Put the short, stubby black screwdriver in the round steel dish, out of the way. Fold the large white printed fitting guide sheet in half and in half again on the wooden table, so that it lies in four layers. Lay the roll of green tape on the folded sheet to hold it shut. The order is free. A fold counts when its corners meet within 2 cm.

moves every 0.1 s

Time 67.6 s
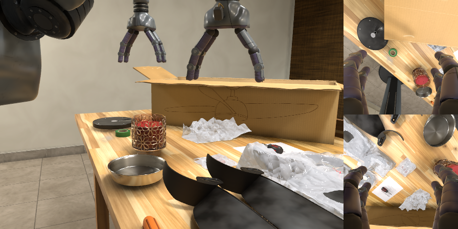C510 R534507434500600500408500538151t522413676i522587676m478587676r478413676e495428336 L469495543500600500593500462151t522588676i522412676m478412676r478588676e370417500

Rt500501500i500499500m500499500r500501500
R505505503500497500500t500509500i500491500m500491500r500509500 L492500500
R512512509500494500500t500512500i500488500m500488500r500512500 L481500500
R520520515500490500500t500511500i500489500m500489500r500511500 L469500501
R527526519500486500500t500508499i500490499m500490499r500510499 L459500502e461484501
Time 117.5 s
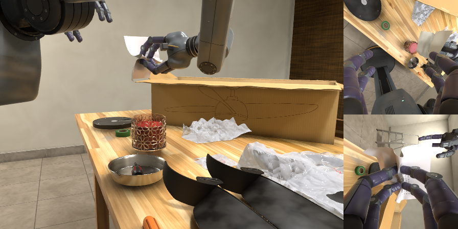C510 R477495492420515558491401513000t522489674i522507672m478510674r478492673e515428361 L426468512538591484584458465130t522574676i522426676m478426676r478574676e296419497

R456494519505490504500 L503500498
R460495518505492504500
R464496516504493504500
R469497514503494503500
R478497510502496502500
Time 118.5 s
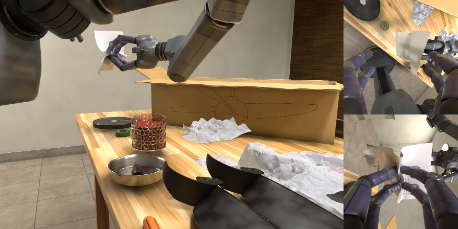C510 R448491503409502541499400502000t522489674i522507672m478510674r478492673e530455376 L427468512539591484584458465130t522574676i522426676m478426676r478574676e296419497

R482498508502497501500
R487498506501498501500
hold
hold
hold
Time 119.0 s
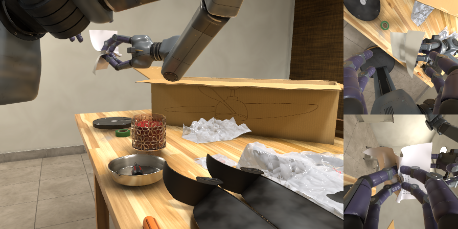C510 R444490505408500538500400500000t522489674i522507672m478510674r478492673e530450383 L427468512539591484584458465130t522574676i522426676m478426676r478574676e296418497

hold
hold
L500502500
L502510499
L504520498
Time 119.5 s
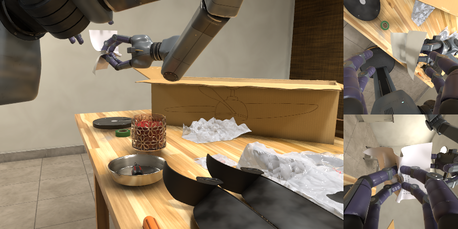C510 R444490505408500538500400500000t522489674i522507672m478510674r478492673e530450383 L427471512539591484584458465130t522574676i522426676m478426676r478574676e296419498

L504525498e501502502
L504525499500500499500e501502502
L502522499499500497500
L500519500498500495500
L496515501497500491500
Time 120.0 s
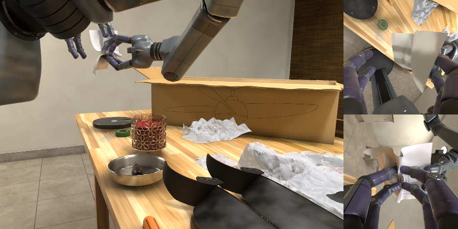C510 R444490505408500538500400500000t522489674i522507672m478510674r478492673e530450383 L429484512544588482581453466130t522574676i522426676m478426676r478574676e295422500

R499500500 L493513502495499487500
L492512503494499486500
L493511503494500486500
L495512502494500486500
L497514501494500486500
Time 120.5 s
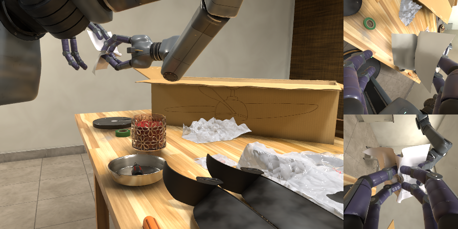C510 R444490505408500538500400501000t522489674i522507672m478510674r478492673e530450383 L426490512565571473566429473130t522574676i522426676m478426676r478574676e280439499

L498515501494500486500e482526495
L498515501494500486500e484524494
L498514500494500486500
L499514500494500486500t500495500i500504500m500504500r500496500
L501514500494500486500t500493501i500509501m500509501r500491501
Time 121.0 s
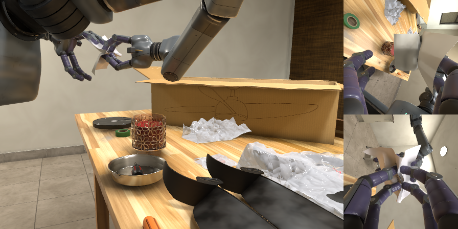C510 R444490505408500538500400501000t522489674i522507672m478510674r478492673e530450383 L426497512582547466544412482126t522572676i522427676m478427676r478573676e272454496

L503514499494500486500t500483502i500525502m500525502r500475502
L505514498494500486500t500474501i500539500m500539500r500461500
L505514498494500486500i500531499m500531499r500468499e499520503
L504510498496500490500t500487499i500515498m500515498r500483498e500520503
L502507499497500494500t500491498i500505498m500505498r500493498e500517502
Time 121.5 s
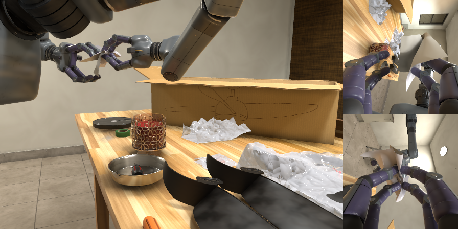C510 R444490505408501539500400501000t522489674i522507672m478510674r478492673e530450383 L429503511590524463522403491062t522545677i522464676m478464676r478536676e271464497

L501505499498500495500i500500498m500500498r500499498e499517501
L502504499498500495500t500489499i500505499m500505499r500495499e499517499
Re500501500 L502504499498500496500i500503500m500503500r500497500e500518500
L501504499498500496500t500495500i500501501m500501501r500499501e501519498
L502505499498500495500t500502500i500495501m500495501r500505501e500518499
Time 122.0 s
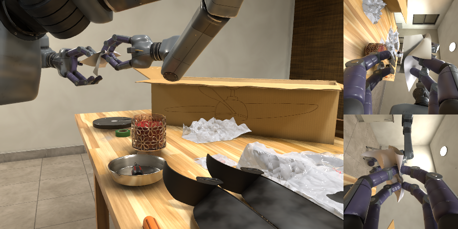C510 R444490505408500539500400501000t522489674i522507672m478510674r478492673e530450383 L430505511591515462514401494049t522535676i522467675m478467675r478533675e271474497

L503506498498500495500t500513501i500485501m500485501r500515501e501520499
L504505498498500495500t500522501i500476501m500476501r500523501e502521499
L504505499498500495500t500521500i500478500m500478500r500522500e502520499
L504505499498500495500t500516499e503520499
L504505498497500495500t500501499i500499499m500499499r500501499e502520498
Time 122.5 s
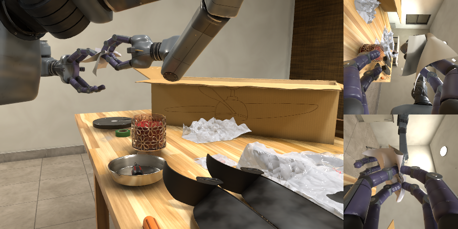C510 R444490505408500538500400501000t522489674i522507672m478510674r478492673e530450383 L432508510592505462505400498100t522561676i522442676m478442676r478558676e272485497

L507508496498500496500t500496500e505521499
L510510496498500496500t500494500i500503500m500503500e507521501
L507507497t500495500e505513501
Li500505500m500505500r500495500
Lt500492500i500511500m500511500r500489500
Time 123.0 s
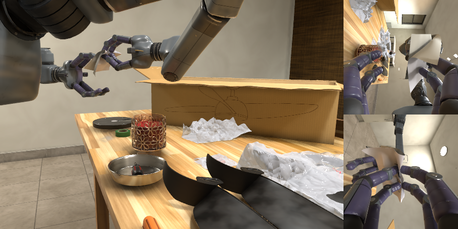C510 R444491505408501539500400501000t522489674i522507672m478510674r478491673e530450383 L435511509592500461500400500089t522555676i522447676m478447676r478556676e274493497

Lt500489500i500516499m500516499r500482499
Rm500476487 Li500511499m500511499r500485499
L500501500t500493500i500508500m500508500r500485499
Lt500495500i500504500m500504500r500485499
L499498502i500501500m500502500r500487499
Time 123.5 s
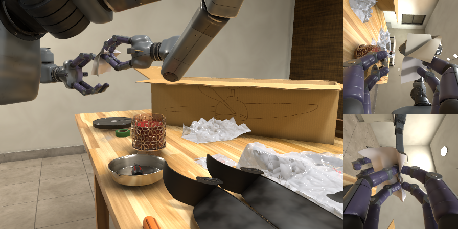C510 R444491505408501538499400501000t522489674i522507672m478510674r478491673e530450383 L435510509592500462500400501063t522544676i522462675m478462675r478550676e274493497

L498494506r500488499
L498493509m500499501e500502499
L499492511t500501500i500495501m500495501r500498500e501503500
Rt500517492 L500493511t500510500i500487501m500487501r500511501e502505501
L501495510t500513500i500485501m500485500r500514501e503506501
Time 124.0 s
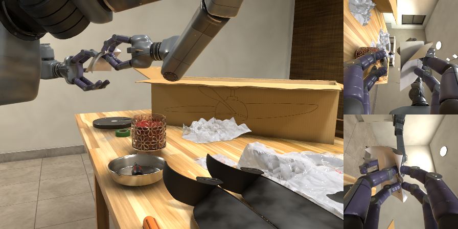C510 R444490505408500539500400500000t522489674i522507672m478510674r478492673e530450383 L434506514592500461500400500075t522548676i522454676m478454676r478546676e275494497

L502498506t500512500
Lt500506500
Rm500475487 Lt500501500
Lt500499500
L500500501
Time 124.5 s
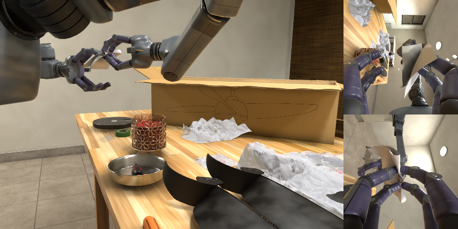C510 R444490505408500538500400500000t522489674i522507672m478510674r478492673e530450383 L435506515592500461500400500091t522556676i522446676m478446676r478554676e276495497

L501499505t500499500
L502497509i500501500m500501500r500499500e504505502
L503499511t500496500i500506500m500507500r500494500e505510501
L503503510i500503500m500504500r500497500e505510501
L504505506t500489500i500510500m500511500r500490500e505509501
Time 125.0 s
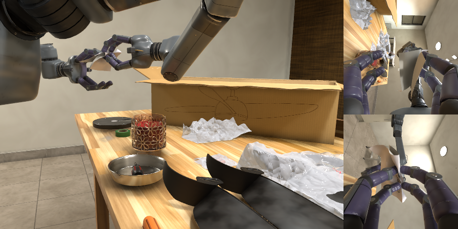C510 R444490505408500538500400501000t522489674i522507672m478510674r478491673e530450383 L436506520592500461500400500084t522552676i522449676m478450676r478550676e278498498

Ri500478489 L506504502t500488500i500511500m500510500r500489500e504509500
L505497499t500489500m500505500r500495500e503506500
L502491498t500495500m500505500r500495500e500503499
Rr500524488 L501488497t500495499i500508498m500508499r500492498e500502499
L501487498t500487497i500520495m500522495r500477495e500501499
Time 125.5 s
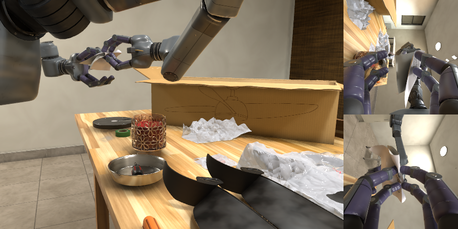C510 R444490505408500538500400500000t522489674i522507673m478510674r478492673e530450383 L438503519592500461500400500057t522539675i522463675m478462675r478538675e280501498

L501488499t500499500i500501500m500501500r500499500e500501499
L501489499t500499501i500498501m500498501r500502501e500502499
L501489498t500497501i500503501m500503501r500497501e500503499
L501489498t500488497i500517496m500517496r500483496e500503499
L500491499t500480494i500529491m500529491r500471491e500503499
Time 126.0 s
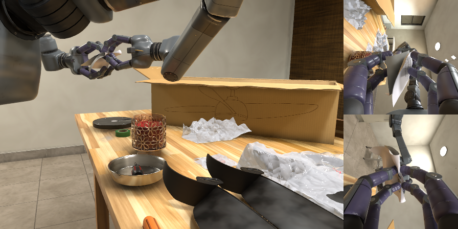C510 R444490505408500538500400500000t522489674i522507673m478510674r478492673e530450383 L438497519592500462500400500032t522528674i522477673m478477673r478523673e280502498

L499492500t500500501i500499502m500499502r500501502e500502499
L499492501t500503502i500495503m500495503r500504503
L499493501t500499502i500500502m500501502r500499502
L499494500t500485496i500519493m500520493r500480493
L498493500t500483495i500523491m500523491r500477491e499503498
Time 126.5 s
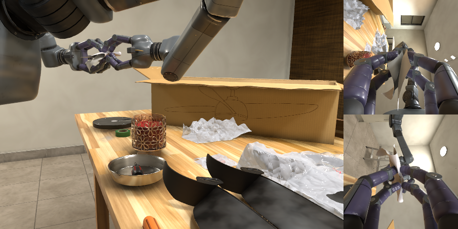C510 R444490505408500538500400500000t522489674i522507673m478510674r478492673e530450383 L438493519592500461500400500008t522517673i522490671m478488671r478510671e280502498

L498493501t500500502i500495503m500496503r500506503
L498495501t500503503i500495504m500498503r500501503
L498496501t500494499i500508499m500511497r500489497
L499496500t500481491i500527487m500528486r500472486
Lt500482492m500526487r500475487
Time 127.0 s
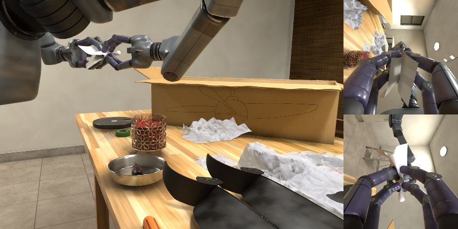C510 R444490505408500538500400500000t522489674i522507673m478510674r478492673e530450383 L437491519592500462500400500000t522512673i522493671m478490672r478508672e280502497

Lt500503502i500496503m500498502r500502502
Lt500498500i500504500m500506499r500494499
Lt500494498i500509497m500511496r500488496
Lt500495499i500507498m500509497r500492497
Lt500497499i500503499m500505498r500495498
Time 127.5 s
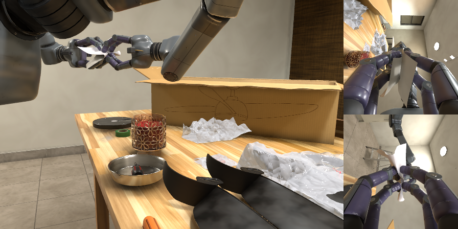C510 R444490505408500539500400500000t522489674i522507673m478510674r478492673e530450383 L437491519592500462500400500000t522512674i522493673m478490674r478508674e279502497

Ri500479490m500476488r500522489
Rt500515493i500481491m500478489r500521490 Lt500493497i500510496m500512495r500488495
Ri500482492m500479490r500519491 Lt500489496i500514494m500517493r500484493
Rt500508496i500490495m500487494r500511494
Rt500496499i500506500m500502499r500496500 Li500514493r500483492
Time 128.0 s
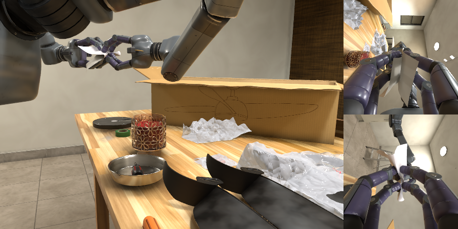C510 R444490505408500539500400500000t522488675i522507673m478510674r478491673e530450383 L437491520592500462500400500000t522512674i522493673m478490674r478509674e279502497

Rt500488501i500517503m500513502r500485502 Lt500489495i500515493m500517492
Rt500487502i500519504m500516502r500483503 Lm500518492r500482492
hold
Ri500506501m500506501r500494501
Rt500499500m500501500 Li500516493
Rt500496500i500504500m500503500r500496500
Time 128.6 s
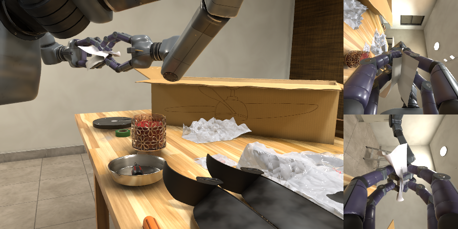C510 R444490505408500538500400500031t522475676i522525676m478525676r478475676e530450383 L437491519592500461500400500000t522512674i522493673m478490674r478509674e280502497

R501501499t500488500i500512500m500512500r500488500
R502502499t500497500i500504500m500504500r500497500
R503502499t500492500i500509500m500509500r500491500 Lt500488495
R503502498t500487500i500513500m500513500r500487500
Rt500480500i500520500m500520500r500480500e501507497
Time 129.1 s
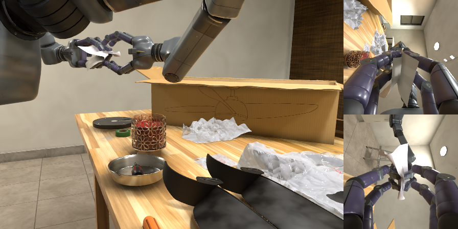C510 R445491505408500539500400500054t522463676i522536676m478536676r478464676e530451382 L437491519592500461500400500000t522512675i522493673m478490674r478509674e280502497

Re502511495
R500500500e502512495
R501500500m500503500e501511497
R503501499t500491500i500509500m500509500r500490500e501507495
R505503498t500487500i500513500m500513500r500487500e500505497
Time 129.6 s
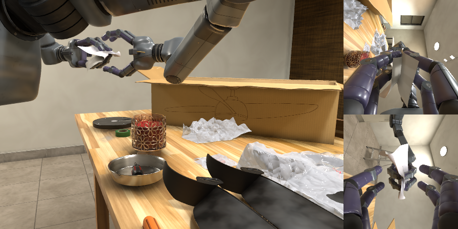C510 R446492504408500539500400501087t522447676i522553676m478553676r478447676e531456380 L437491519592500461500400500000t522512675i522493674m478490674r478509674e280502497

R506503497
R506503497 L500500500500499500500
R506502498500503500500 L501499501500497500500
R505500499500506500500 L502500502500496500500
R504500498500508500500r500499500 L504500502500495500500
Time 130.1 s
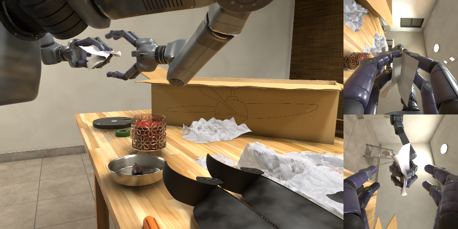C510 R449493504410500543500400501109t522436676i522564676m478564676r478436676e530462374 L437491520594500465500400500000t522512675i522493674m478490674r478509674e279502497

R504500498500509500500 L505500502500493500500
R504500499500510500500e488556471 L505500502500492500500
R506500499500511500500e484549473 L505500502500492500500
R507501499500512500500e481542473 L505500504500491500500
R508501499500513500500 L507500504500490500500
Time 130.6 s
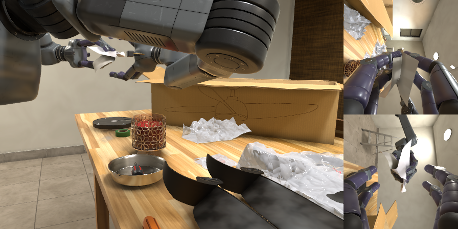C510 R452493504420500560500400500110t522436676i522564676m478564676r478436676e523489358 L440491522598500479500400500000t522512675i522493674m478490674r478509674e276498496

R509500500500514500500 L508500503500489500500
R508501500500515500500 L507500503500488500500
R505500500500511500500 L505500503500491500500
R503500500500506500500 L502500502500495500500
R502500501500503500500 L501501501500497500500
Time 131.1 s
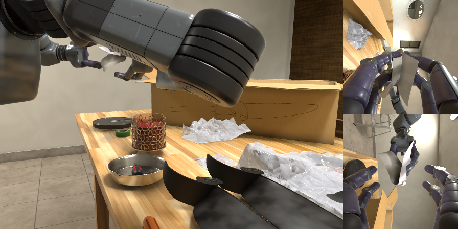C510 R456493504435500576500400500110t522436676i522564676m478564676r478436676e515498348 L444491524600500495500400500000t522512675i522493674m478490674r478509674e274491497

R501500500500503500500 L501500501500497500500
R501500499500503500500 L502499500
R502500500500503500500 L502499499500498500500
R502500501500503500500 L504501499500498500500
R501500500500502500500 L504500499500498500500
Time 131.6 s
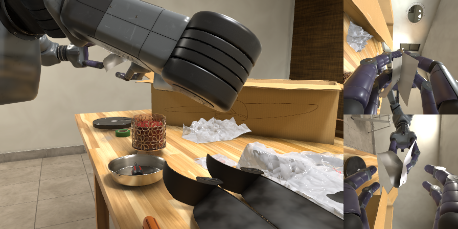C510 R457493504440500580500400500110t522436676i522564676m478564676r478436676e513499346 L445491524600500499500400500000t522512675i522493674m478490674r478509674e274486499

R501500500500502500500 L503500499500498500500
R501500500500503500500 L500500501501498500500
R501500500500503500500 L498500503500497500500e499477503
R502500500500504500500 L499499502e503472505
R503500501500505500500 L502499501500497500500e503474506
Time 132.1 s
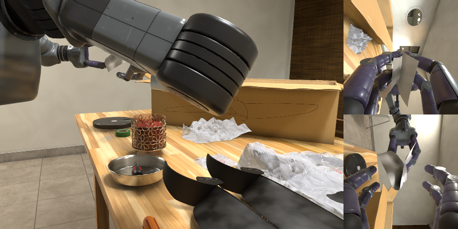C510 R458494505444500583500400500110t522436676i522564676m478564676r478436676e511500344 L446491525600500503500400500000t522512675i522493674m478490674r478509674e275475501

R503500501500505500500e494505496 L502499502500496500500e505473506
R502500500500505500500e493506496 L502500502500496500500e505478505
R503501500500505500500e494506496 L502501501500496501500e505485504
R503500501500505500500e495504496 L503500502500495501500e506484505
R504501502500508500500e493506495 L505500502500494501500
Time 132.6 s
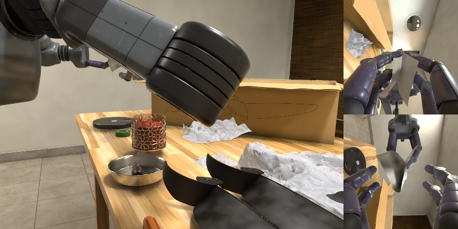C510 R460494505453500588500400500110t522436676i522564676m478564676r478436676e508503342 L447490526599500511500400500000t522512675i522493674m478490674r478509674e278465504

R506501503500511500500e491508495 L507500502500492500500
R506500503500512500500e492508497 L507500501500492500500
R505500503499510500500e496505499 L506500501500493501500
R504500502499508500500e501500500 L505500502500494501500
R503500502500506500500e503496501 L504500502500495500500
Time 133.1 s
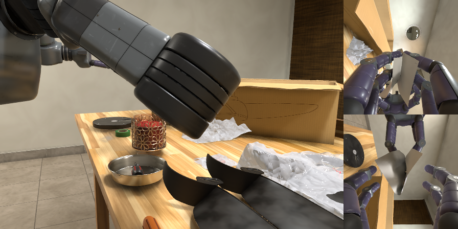C510 R464494507471501596500400501110t522436676i522564676m478564676r478436676e505506341 L451490528597500524500400500000t522512675i522493674m478490674r478509674e285455508

R501500501 L502501500500497500500
R500500500500501499500
R500500500
R499500500500500500500 L500499500
R500500500
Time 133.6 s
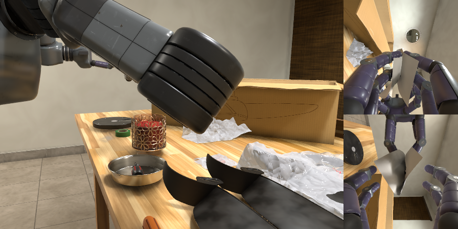C510 R464494508474501596500400501110t522436676i522564676m478564676r478436676e506505341 L451491528596500527500400500000t522512675i522493674m478490674r478509674e286454509

R500500501t500505500i500496500m500495500r500505500
R498499503i500490500r500510500
R497498505t500509500i500489500m500491500r500512500
R496497508t500509500i500489500m500488500r500512500
R495496510i500489500m500488500r500512500
